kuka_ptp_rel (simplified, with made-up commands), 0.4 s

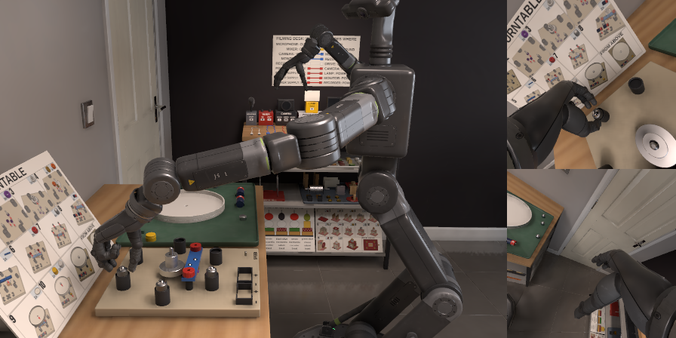R joints 73 87 -30 135 -88 96 -133, 305 -329 353, 0 0 -100, 100 0 0, 96, tips 15 -12 123, 21 106 124, 4 106 125, -13 107 122, -28 104 102. L joints 67 72 -79 52 106 -42 -24, 497 649 76, 0 0 -100, -100 -9 0, 30, tips 15 -25 125, 24 -69 125, 7 -70 125, -10 -41 66, -21 -39 59. Torso joints 360. Base. Camera 40 1368 524, 23 -93 -28, -97 -24 1

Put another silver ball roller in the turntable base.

R: PTP_REL {A1 -0.14, A2 0.13, A3 -0.06, A4 0.06, A5 -0.06, A6 -0.21, A7 -0.02}
L: PTP_REL {A1 6.21, A2 3.72, A3 -5.65, A4 12.69, A5 -8.52, A6 0.33, A7 13.88}
L: GRIP(29.7)
